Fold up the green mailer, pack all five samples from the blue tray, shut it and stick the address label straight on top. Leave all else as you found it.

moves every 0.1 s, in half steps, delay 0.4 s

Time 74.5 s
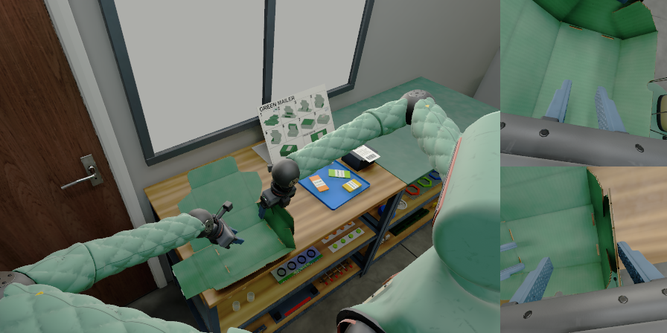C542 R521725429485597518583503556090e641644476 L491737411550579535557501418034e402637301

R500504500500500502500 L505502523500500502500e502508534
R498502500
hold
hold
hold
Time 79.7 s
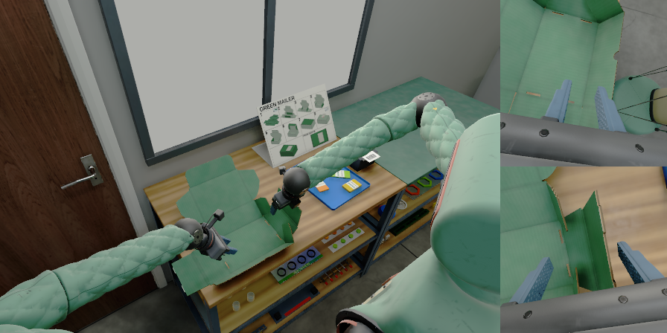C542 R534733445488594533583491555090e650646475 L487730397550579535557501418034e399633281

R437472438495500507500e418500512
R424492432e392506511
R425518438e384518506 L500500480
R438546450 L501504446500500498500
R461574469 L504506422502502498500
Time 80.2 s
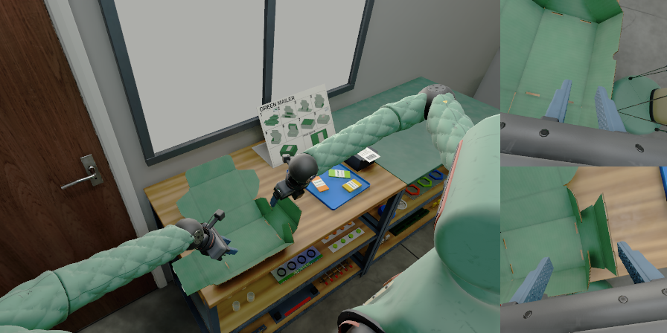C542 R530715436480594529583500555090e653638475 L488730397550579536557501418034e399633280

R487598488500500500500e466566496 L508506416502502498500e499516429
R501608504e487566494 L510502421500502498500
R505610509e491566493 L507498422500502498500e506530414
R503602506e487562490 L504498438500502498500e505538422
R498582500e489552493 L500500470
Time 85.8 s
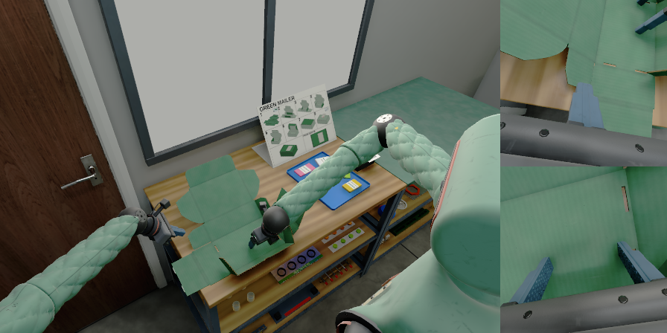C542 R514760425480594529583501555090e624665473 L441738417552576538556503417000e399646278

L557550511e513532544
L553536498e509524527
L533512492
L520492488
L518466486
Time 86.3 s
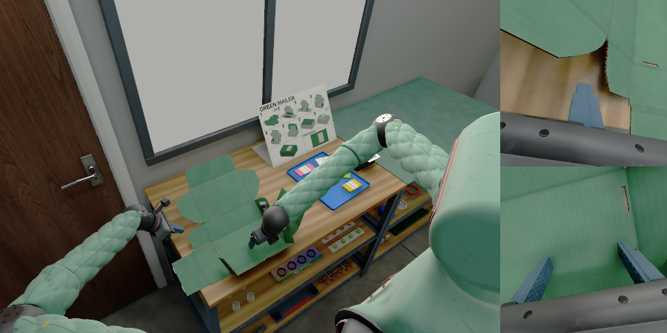C542 R514760425480594529583501555090e624665473 L439755431553577536555500417000e402657295

L528452481
L545450479502500500500e496474498
L559454479504498502500
L564466474507496505500
L564480470511496507500
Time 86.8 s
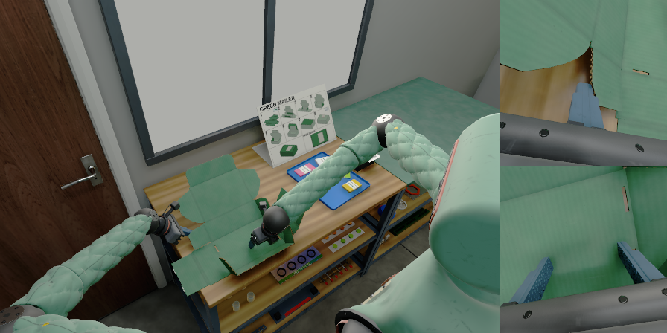C542 R514760425480594529583501555090e624665473 L446754428553577536556501417000e402656295

L567492478509496505500e501484510
L573502495504498502500
L568510518
L560516538e515516572
L539518547e517518573
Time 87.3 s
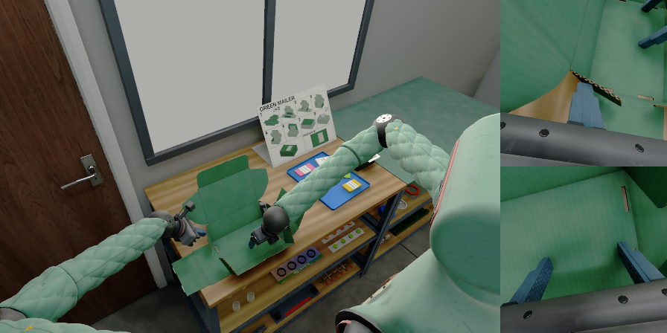C542 R514760425480594529583501555090e624665473 L461745421548576543558509419000e400647290

L517510540
L492472517496496501500
L475430491490490503500
L479412455481480504500e490446463
L491420426473468505500e491436455
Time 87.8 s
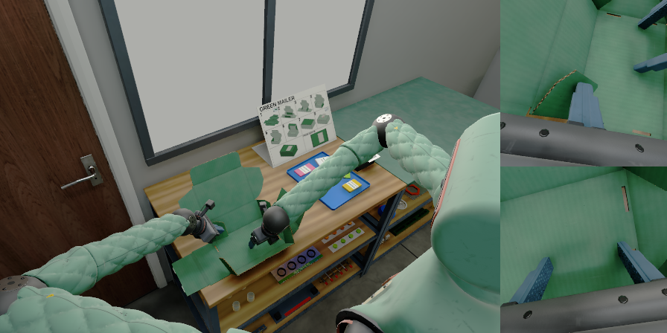C542 R514760425480594529583501555090e623665473 L475749429548576544558510419000e403645303

L488438420467460504500e496430463
L477458421463452504500
L464482429464450502500e495482461
L451496436464446500500e494502463
L447508441466446500500
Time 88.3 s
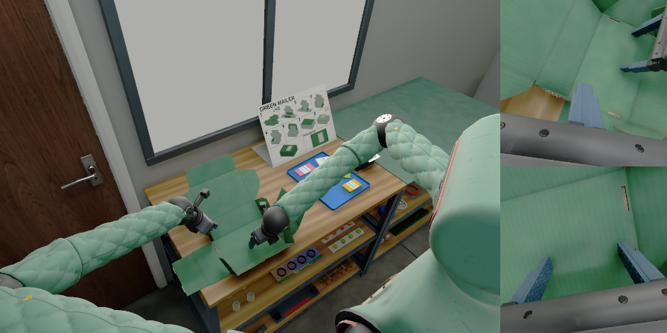C542 R514760425480594529583501555090e624665473 L471732419538584539573499431000e401632297

L448510445466446500500e497506477
L456520450468446498500e494526479
L463530453470444498500e495526489
L472546462476444497500e498526502
L479566471480442496500e499532512
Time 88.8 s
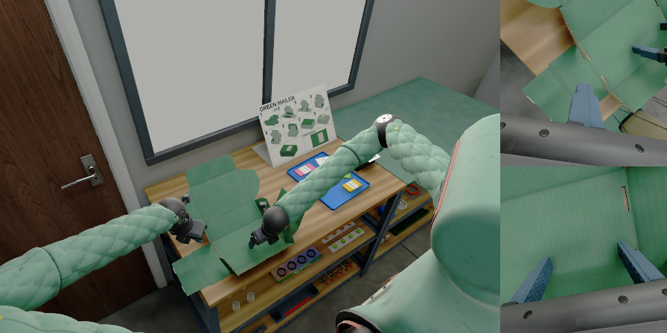C542 R514760425480594529583501555090e624665473 L459729401522595524596484477000e400623285

L486582480485442494500e499538522
L493584489489444495500e500538530
L499554494495464495500e501528524
Le500514516
hold
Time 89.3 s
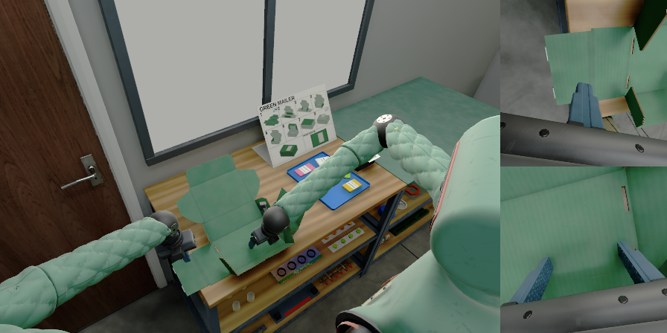C542 R514760425480594529583501555090e624665473 L450743390517598511592480535000e399629280

hold
L502502500500500502540e501518510
L502506498500500500540e500526504
L502508498502500496540e498528498
Re498510498 L500504500505500495540e499530492
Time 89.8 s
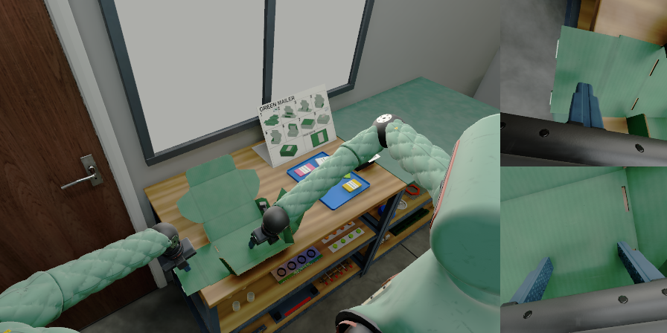C542 R514760425480594529583501555090e624665473 L450753389518598511582479554000e399634282

L504506499503502494540e499530492
L506504501503500494540e500520500
L508512501505500493523e500520500
L506514501507500491500e500520498
L504514500507500491500
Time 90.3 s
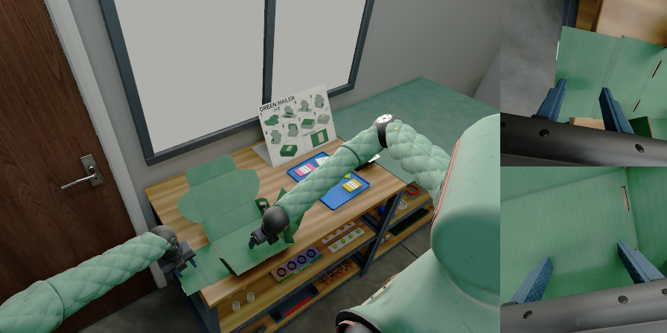C542 R514760425480594529583501555090e624665473 L449755389520597513581476554057e399639279

L506512501505500493500
L512506503
L517496508502500498500
L515478508505500495500
L513464508510500487500
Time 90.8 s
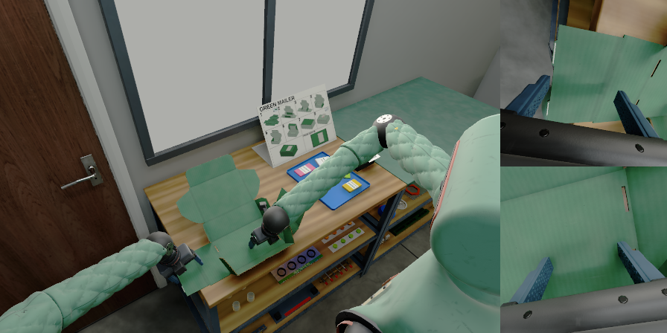C542 R514760425480594529583501555090e624666473 L450759390528595517579467552090e399644276

L513456508510500487500
L517458508507500491500e500496498
L530468518502500496500
L539484525498500504500
L541500525493500509500
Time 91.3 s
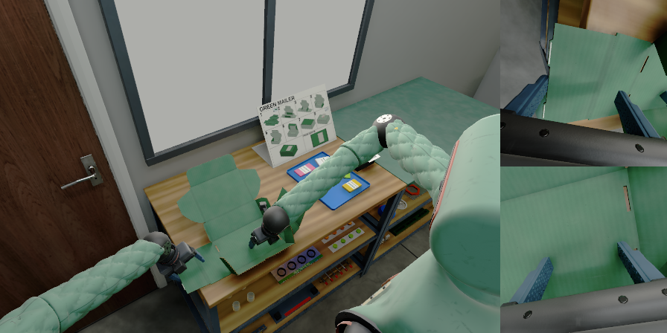C542 R514760425481594529583500555090e624665473 L452755391533592521577461551091e399645274

L540512521493500511500
L538520519493500511500
L534522516495500509500
L529520514497500506500e508508553
R500498498500500500500 L502502500500500500504
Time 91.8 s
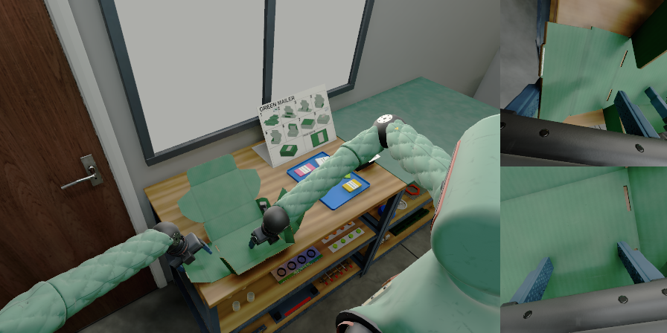C542 R514760425480594529583501555090e624666473 L459750396530593519578464551090e399642280

hold
hold
L504496500500500500496
hold
R502500498 L504498499
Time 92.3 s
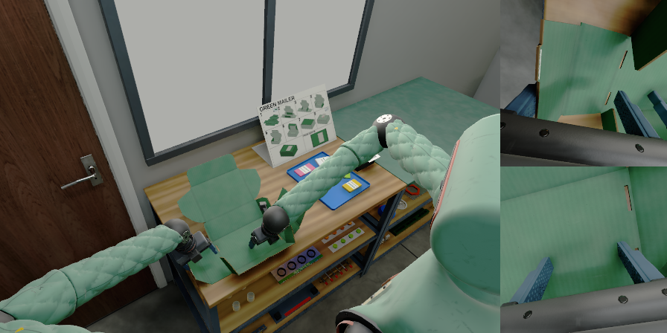C542 R514760425481594529583500555090e624665473 L462752397527595517579469552095e399642287

R502506498
R502510498 L506496501
L513490508
L519492512
L519504512
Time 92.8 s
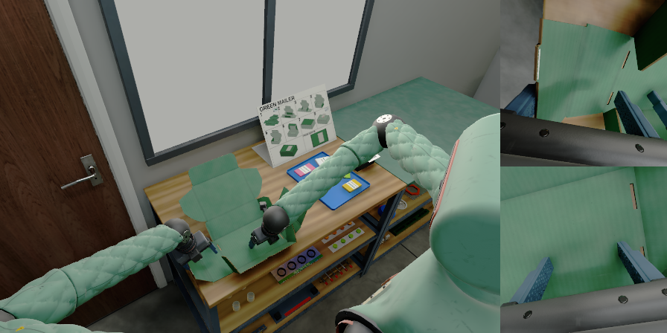C542 R514760425481594529583500555090e624666473 L462752397527595517579468552091e399642287

L517514510500500502500
L513518508498500504500
L511518505498500504500
L510514503
L508502503
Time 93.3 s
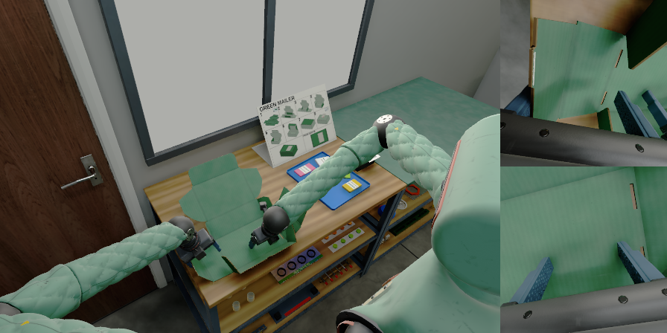C542 R514760425480594529583500555090e624666473 L466752400527595517579469552091e400642290

L508482503502500498500
L511466505502500496500e500486504
L515454510503500494500
L518450516505500495500
L517446522505500493500
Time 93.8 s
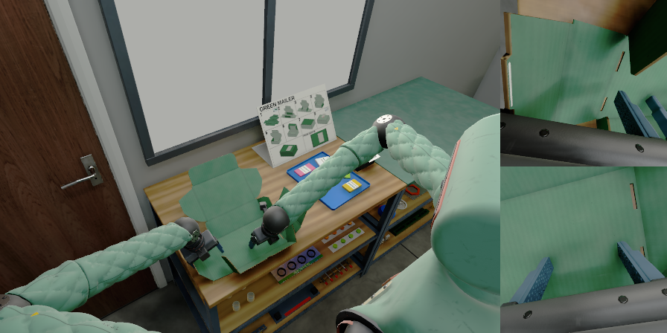C542 R514760425481594529583500555090e624666473 L467756401525596516580470552091e401644294

L523446527505500495500
L528454532
L536466535e508490549
L542472539e513488560
L546480540e515494562
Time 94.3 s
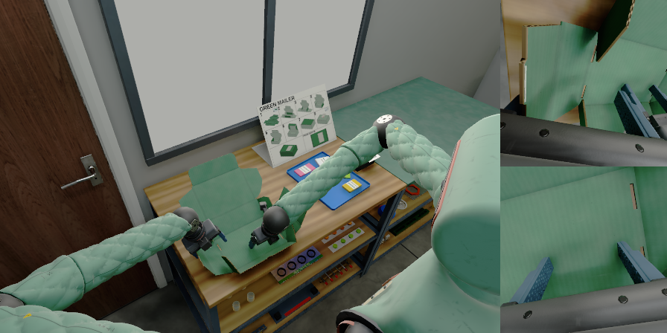C542 R514760425480594529583500555090e624666473 L471743405531593520578464551091e400640293

L548488536500500498500e515504558
L547496530
L541504527
L537508525
L537514527
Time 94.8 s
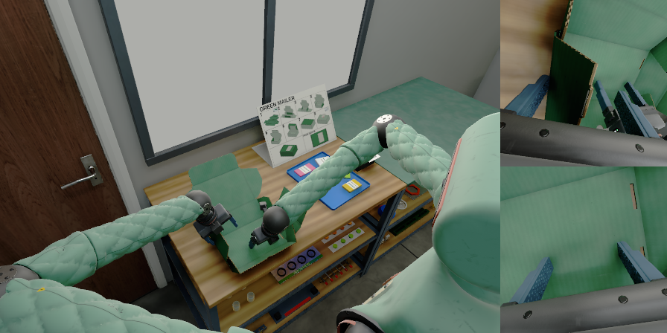C542 R514760425481594529583500555090e624666473 L481736415531593520578463551091e402636304

L515510510500500502500
Re496510498 L471492474498500504500e492492481
L434480444495500509500e482474445
L420476428492500515500e480470433
R502510498 L432464431487500521500e489462454
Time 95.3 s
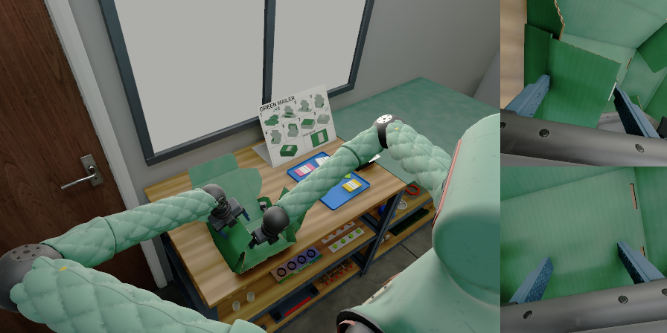C542 R514760425480594529583500555090e624666473 L491738422531593519578463551091e406638316

L448432443483500524500e500440480
L470414466485510524500e508434501
L483412488490526519500e509446509
L492432499495542509500e507468509
L495458507500554504500e505484511
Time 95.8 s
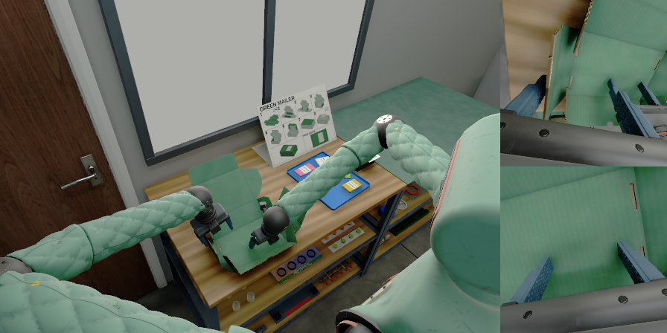C542 R514760425480594529583500555090e624666473 L475730408518598512581478554090e403629304

L497480512500560500500e502502514
L498490514500560498500e502512518
L500494518502560496500e502516520
L499496522503560494500e503518525
L497498526501560494500e506520533
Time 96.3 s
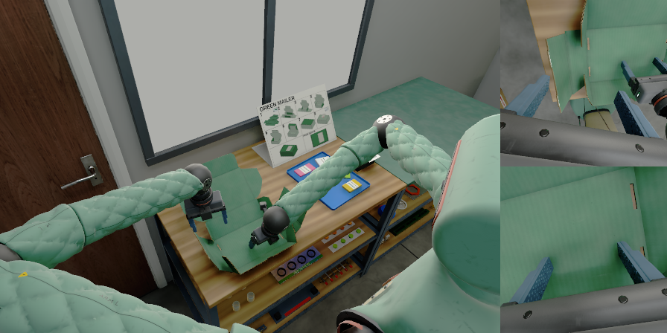C542 R514760425480594529583501555090e624666473 L470713406509600503597491522090e404616302

L494500530501562494500e509522541
L492502533501560492500e509524541
L490504535499558492500e511528546
L490506535499560490500e514530552
L487504537499562490500e514528550
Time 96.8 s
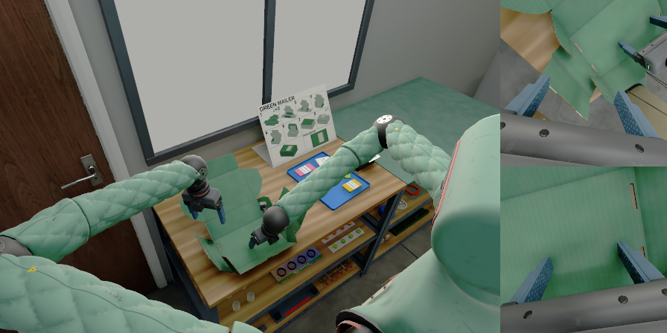C542 R514760425480594529583500555090e624666473 L469713412514599497593486465090e405619306

L490500529499550492500e513526544
L496498514500522496500e509516527
hold
L500498496500500502500
hold
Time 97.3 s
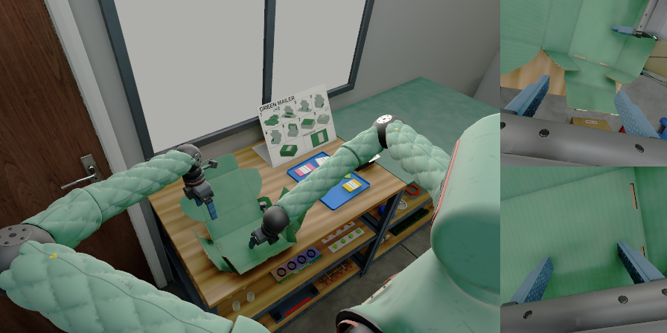C542 R514760425480594529583501555090e624666473 L465714422519597487557478421090e407625316

hold
L502498500
hold
hold
L500498498
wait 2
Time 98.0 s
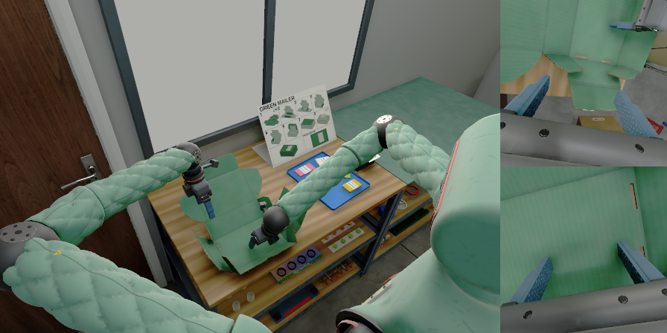C542 R514760425480594529583501555090e624666473 L464714423519597486553478418090e408625319

hold
L502538502
L501578504e507546527
L501594504e510554533
L501588508e509554527
L501576506e509548527
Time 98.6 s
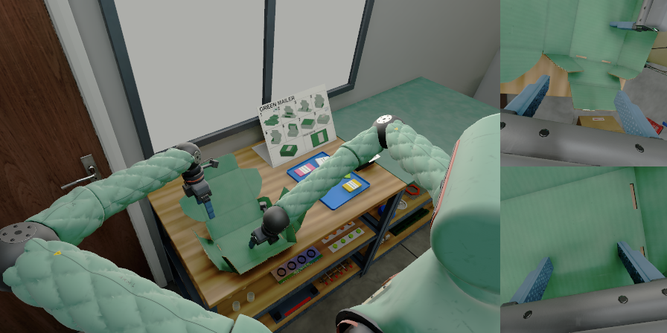C542 R514760425480594529583501555090e624666473 L464715423519597486553478418090e408625319

L502562500e509540523
L510528487
L522498472
L528484465
L535486460
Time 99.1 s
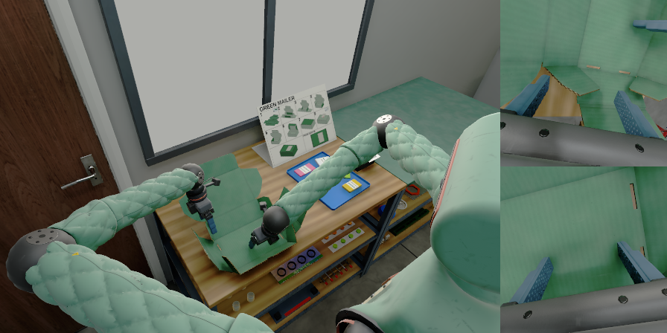C542 R514760425480594529583501555090e624666473 L464739425519597485553477418090e409637324

L539492460e497500494
L539498460e500504500
L535508460e498512498
L531514459e497516496
L529516463498502498500e500516500
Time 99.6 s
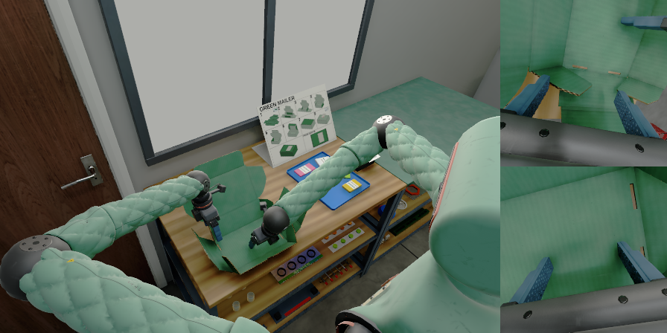C542 R514760425480594529583501555090e624666473 L470739417518597487553479418091e408638321

R504500499500500500500 L526516469e500514502
R515456494502500502500 L516512482
R524406487505500505500e519450510 L509514489
R525382473509502505500e509440511
R524396455511504505500e491462505
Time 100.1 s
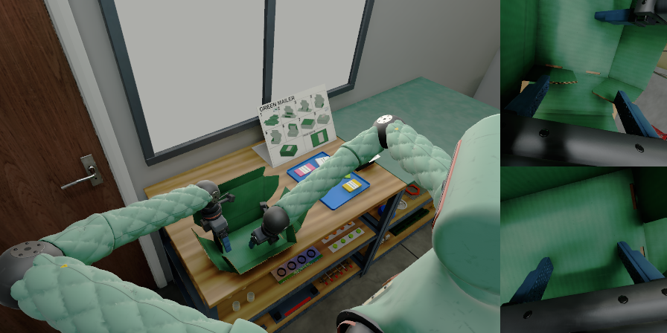C542 R514760425480594529583501555090e624666473 L478740408518598488553480418091e406637317

R521446424515504508500e464500500
R523496396517506510500e429542487
R522524384517508510500e406568476
R514534387515508508500e395576469
R492546416511504505500e408570465
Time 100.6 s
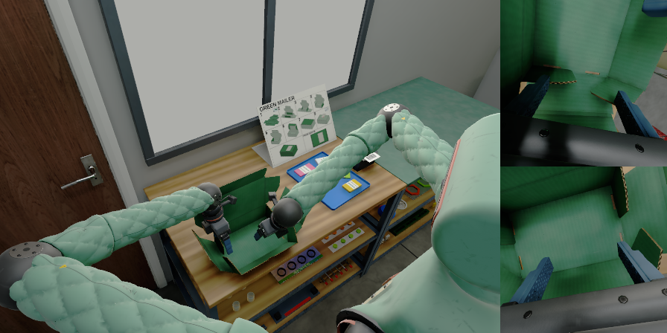C542 R519737417476590536584501554090e626656475 L479741407517598489553481417091e406637316

R472556448507502505500e431560467
R459540489e462530479
R459516519e488498497
R463494536500500500500e501478506
R467480542e511472511
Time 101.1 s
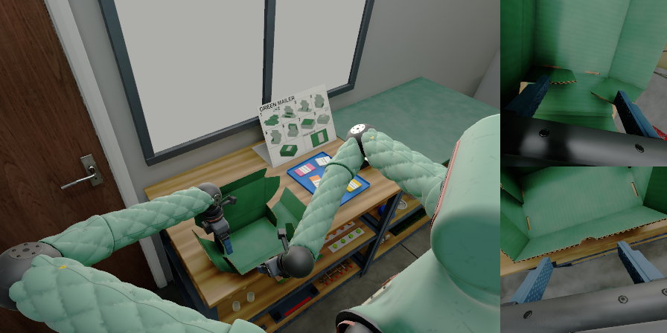C542 R521747391472582549587500549090e602672468 L479741407517598489553481417091e406637316

R473478543e517472512
R479486538e515478510 L507512493494500497500
R489492525 L507516493503500504500
L507518495515498510500
L505520495517498510500
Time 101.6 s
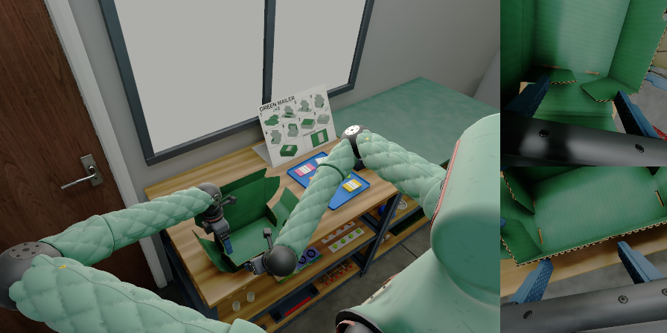C542 R510749398472582550587500549090e597672467 L479741407517598489553481417091e406637316

R508496501 L503518494513500508500
R549488494496502500500 L503514494503500504500
R596480492490500497500e580488520
R615480516483496494500e629468530 L506510497496500500500
R613484544475492489500e668450531
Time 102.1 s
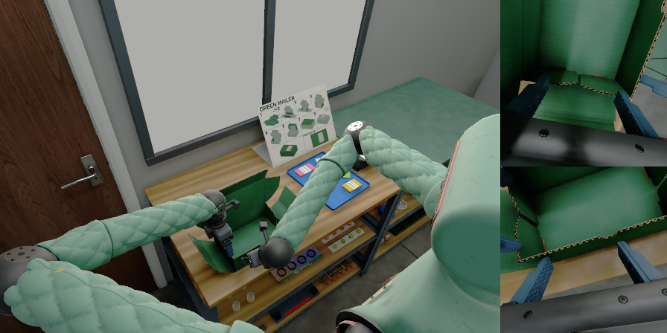C542 R508747401472582550587500549090e599669468 L479743407509600503555498416091e405636314

R604486559471492486500e677446518
R601484565471494488500e683442504
R603484565475494491500e685444490
R607486563477496493500e683450474
R605486565478498495500e678454461
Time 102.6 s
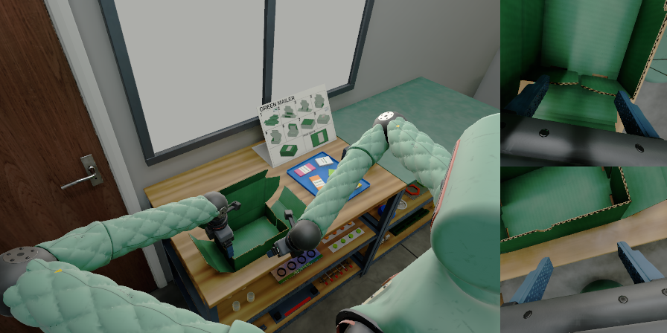C542 R533743407476590536585502552090e625663474 L479743407508600504555499416091e405636313

R596486568482498496500e657460453
R591490576482498496500e640470445
R586492585480498498500e628476439
R555498595480498500500e578486457
R519504607482500498500e526490487
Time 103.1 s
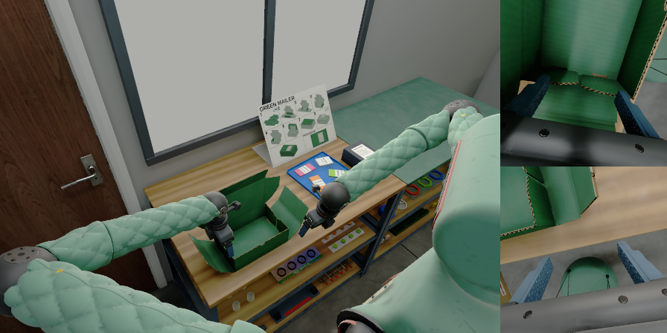C542 R561740425480597513583509555090e676649469 L479743407507600504555499416091e405636313

R488512611484500498500e478494513
R465516607486498500500e452500528
R440524561487498504500e433510538 Le501508512
R418532508489500511500e423524539
R435522486493500509500e438522529 L500510496
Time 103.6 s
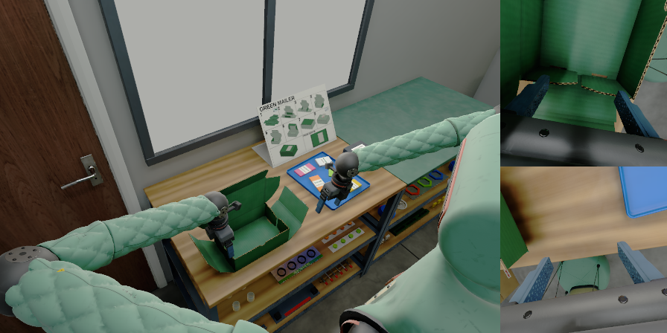C542 R576740452482598495583518554090e704643456 L479743407507600503555499416091e405636313

R475508489e472512513
Re491502505
hold
hold
hold
